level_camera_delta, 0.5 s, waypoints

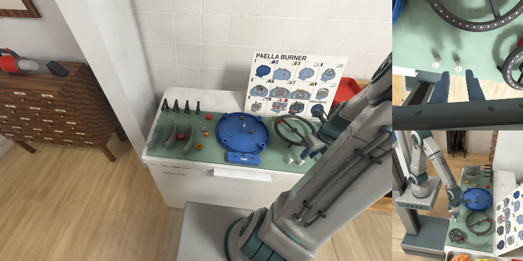R 430 572 330, 0 100 0, 99 0 13, 26. Base. Camera 660, 0 78 62, 100 0 0

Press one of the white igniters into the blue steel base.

R501540500500500500500
